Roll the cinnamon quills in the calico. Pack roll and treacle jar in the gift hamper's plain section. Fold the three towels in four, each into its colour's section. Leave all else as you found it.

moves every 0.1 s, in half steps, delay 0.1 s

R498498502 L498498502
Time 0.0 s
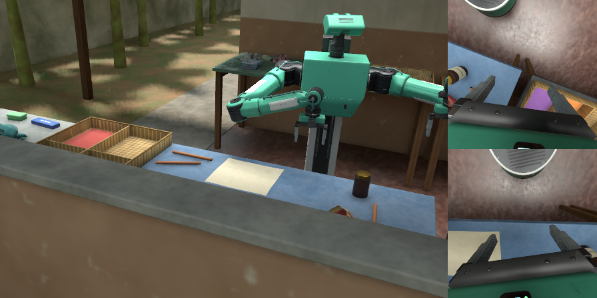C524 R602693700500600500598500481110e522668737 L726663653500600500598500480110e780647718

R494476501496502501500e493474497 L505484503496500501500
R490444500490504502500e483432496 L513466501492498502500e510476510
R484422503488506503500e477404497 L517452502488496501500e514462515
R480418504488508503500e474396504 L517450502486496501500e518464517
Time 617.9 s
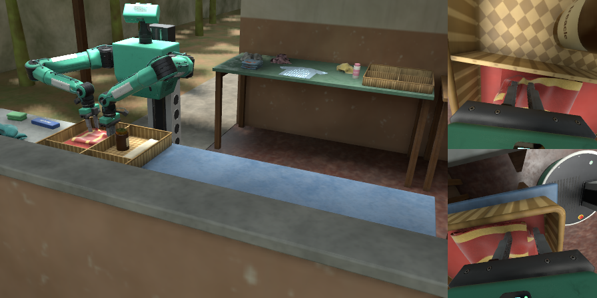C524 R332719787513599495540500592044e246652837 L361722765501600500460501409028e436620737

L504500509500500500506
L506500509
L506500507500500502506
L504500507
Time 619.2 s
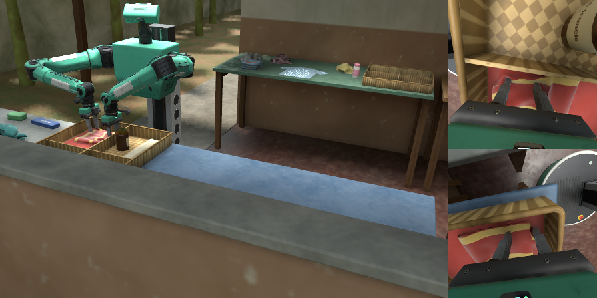C524 R332718787512599495540500592044e246649836 L362721768500600500460500409046e436618738

R498476500 L502472502
R500476500500500502500 L500472500
R500474500501500504500 L500470500502500500500
R494462491501500506500 L497458495
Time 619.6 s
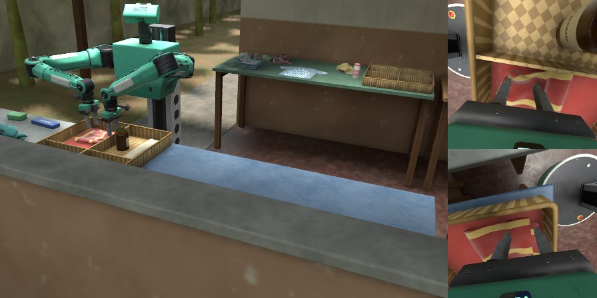C524 R331713787510599496540500592048e247646835 L362715768500600500460500409046e439615738

R488448482503500505503 L495444487e512470508
R485442479503500505500 L494440483
R486442481503500505497 L492442481
R487444478504500507500 L494444481
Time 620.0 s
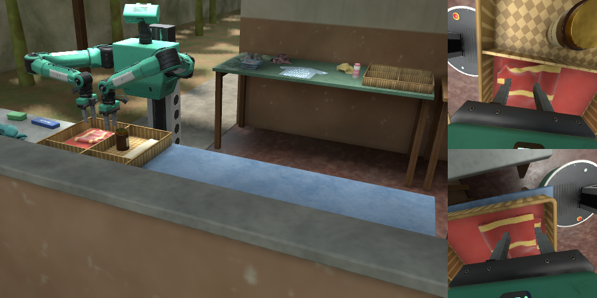C524 R328702783506600498540500592050e247640834 L361703765500600501460501409046e442609740

R487444476502500508500 L493440479
R485444479501500506500e508464490 L496440480e510474508
R486446481503500505500 L496444482
R490466490 L498464490
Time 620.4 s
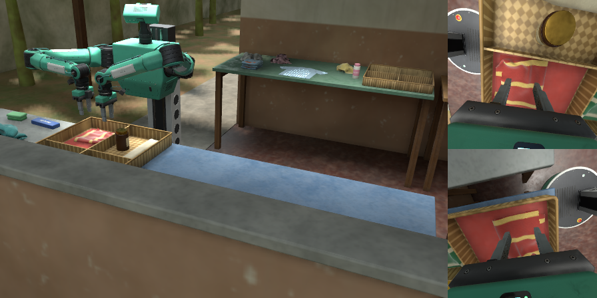C524 R325690778501600500540500592048e249632832 L359690760500600501460501409046e445603741

R498490498500500502503
R500498500 L500498500
R502500500500500500497
R502498502
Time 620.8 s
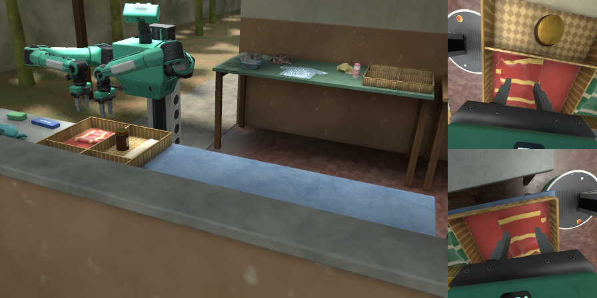C524 R324687777500600500540500592051e249631832 L359688759500600501460501409046e445603742

hold
hold
hold
R487504470498500500496 L487502470500500500503
R472508438 L475506440500500500496
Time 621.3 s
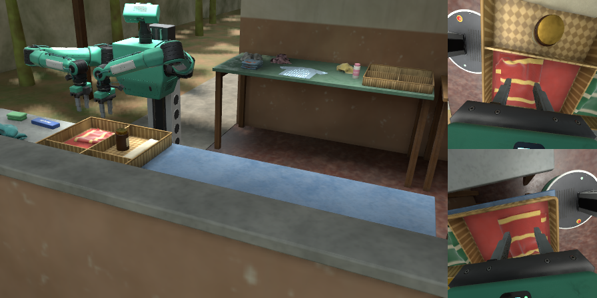C524 R324687776500600500540500592044e249632831 L358688758500600501460501409047e444604741

R469510423 L468510427e480524494
R472510420500498500496e518506471 L466510428498500502500e476522495
R473508422e520504471 L466508430e474524493
R471506422498500498500e520506471 L468506429498498502496e470528494
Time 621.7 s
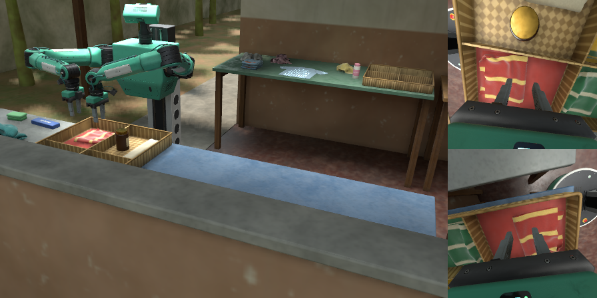C524 R317690759500600501539499592040e253633825 L351690742500600501460501409042e440609740

R469508425 L468508427e466530495
R469508425498500500497 L468510427500500502500e464530495
R473510422498500500497 L468506427
R474512420498500498497 L468506427498500502496
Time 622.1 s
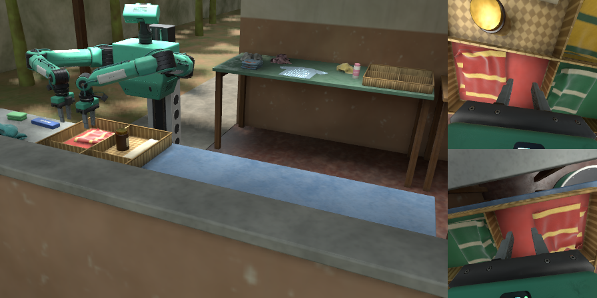C524 R310692742501600500539499592037e258635818 L343692726499600502460501408038e432615739

R472508420 L468506429
R469508423 L466508430e448532505
R471508422496500501500 L468508429e441534509
R471508422496500501496 L468508429498500502496e437540512
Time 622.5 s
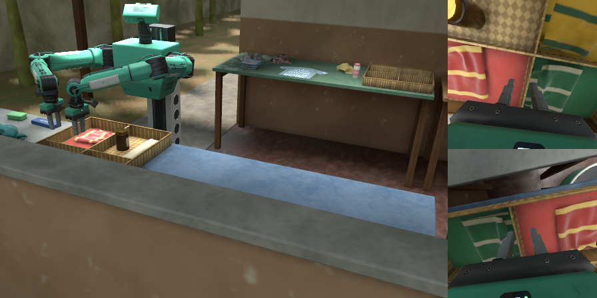C524 R303694725502600500539499592034e266637810 L336694710498600501460501408034e422622740

R471508422 L468508427e430546517
R470508429498500498500 L472504435e425544522
R482504457 L484500463
R495500487 L496498491
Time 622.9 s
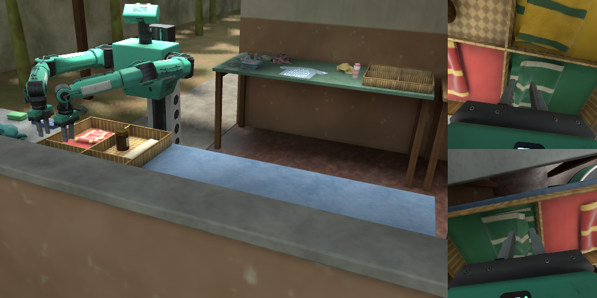C524 R296697709504600499539499592030e277640801 L329696695498600502460501408030e410629743

hold
hold
hold
hold
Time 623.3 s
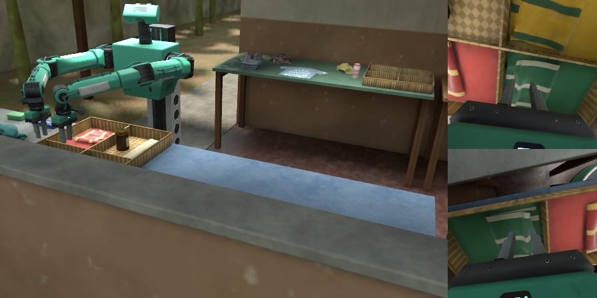C524 R296697708503600498539500592030e277640801 L329695695497600501460500408030e410629743

R502516502500500500497 L500516500500500502494
R503532503500500500497 L500534498
R502540502500500500497 L501544496500500502494
R500540500 L502542498
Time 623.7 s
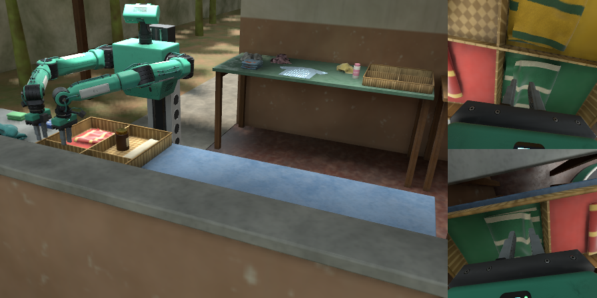C524 R296701708503600499539500592024e277643801 L329701694497600501460500408018e409633743

R500538502500500498497e509516494 L502540500500500502494
R503538503e509518494 L500540500e481532506
R500538500498502500497 L500542500500500502496e477532507
R500538500 L500540498
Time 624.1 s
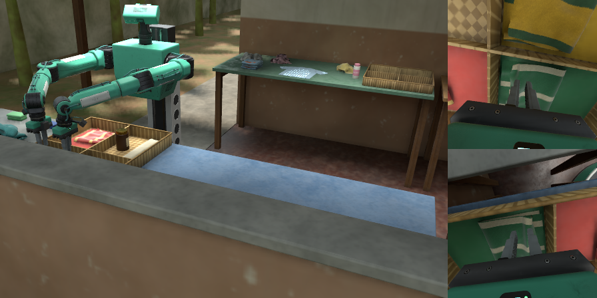C524 R296711708504600498539500592018e277647801 L328710693495600502460500408006e407639744

R500526502500500498497 L502526502
R503510503 L505512505
R506506507500500500497 L506508507
R506506509 L504508507
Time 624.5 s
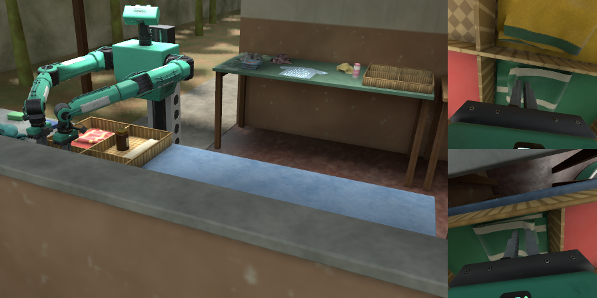C524 R296716708505600498540500592012e277650801 L328716693495600502460500408006e407642744

R504508507500500500497 L504508507
R503508505 L506508507
R504506507 L506508509
R504506507e506500499 L504506509
